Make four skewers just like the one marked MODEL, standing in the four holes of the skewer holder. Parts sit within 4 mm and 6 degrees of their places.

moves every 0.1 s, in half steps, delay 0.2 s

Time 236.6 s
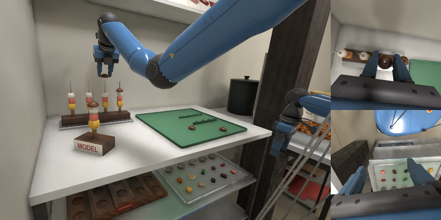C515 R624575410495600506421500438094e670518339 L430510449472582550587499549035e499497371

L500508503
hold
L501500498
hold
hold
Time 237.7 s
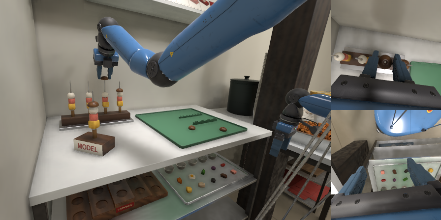C515 R624575410495600506421500438094e670518339 L429513450472582550587500549035e499498371

L500520500
L498528499
L500534500
L500534503
L500530503
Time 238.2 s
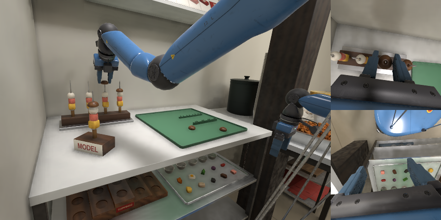C515 R624575410495600506421500438094e670518339 L429519450472582551587500549035e501500369

L500524500
L501518498
L500512497
hold
hold
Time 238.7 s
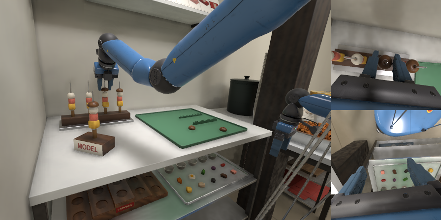C515 R624575410495600506421500438094e670518339 L429527450472582551587500549035e502502369

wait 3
L502498501
hold
L500498500
hold
hold
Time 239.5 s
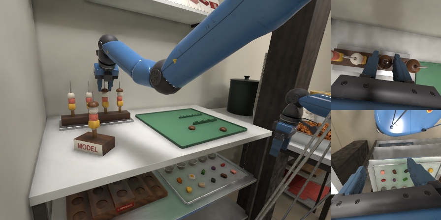C515 R624575410495600506421500438094e670518339 L429527450472582551587500549035e502502369

L500500500500500500514
L500500500500500500511
hold
hold
hold
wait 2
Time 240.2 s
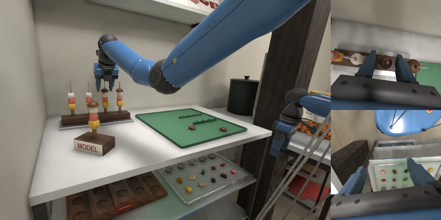C515 R624575410495600506421500438094e670518339 L429527450472582551587500549046e502502369

hold
L504496495
L506494490
L510492482
L515488473
L521484463
L528480458
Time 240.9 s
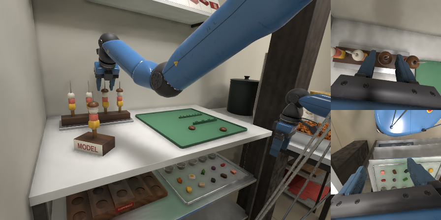C515 R624575410496600506421500438094e670518339 L431525446472582551587500549046e503505366

L551490462498506499500
L575504469498512499500
L588516485500516500500
L592524499500520500500
L595528502498520499500
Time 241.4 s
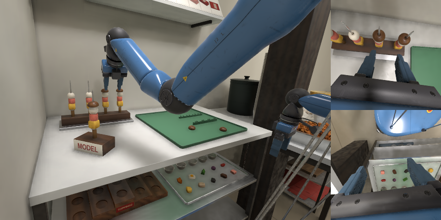C515 R624575410496600506421500438094e670518339 L447524438476582552591500542046e512516360

L597530500498520499500
L594530500500520500500
L595528502500520500500
L595528502500520500500
L594530500500520500500
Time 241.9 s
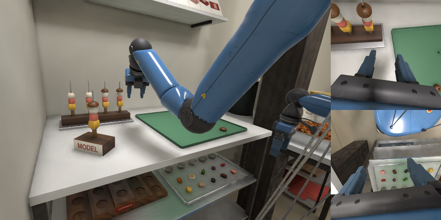C515 R624575410496600506421500438094e670518339 L473532438486582556597500525046e526526354

L594530500501520498500
L594528500500520497500
L595530499498520499500
L595534499500520500500
L591532498500520500500
